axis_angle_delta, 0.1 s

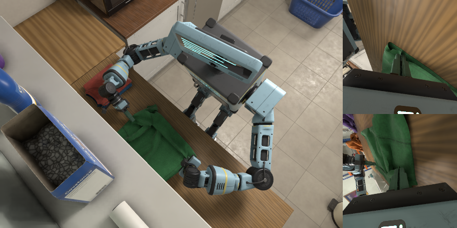R 485 -213 933, 0 79 -62, 4 -62 -79, 2. L 430 160 919, -42 -37 -83, 90 -1 -44, 2. Base. Camera 691 258 2134, -29 -26 -92, -69 72 2

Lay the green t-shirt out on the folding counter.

right position: 0.0 0.0 0.0; rotation: -0.87 0.44 -0.21 0.1; gripper: 2.5
left position: 0.0 0.0 -0.1; rotation: 0.66 -0.53 0.53 0.1; gripper: 0.0
base: 0.0 0.0 0.0
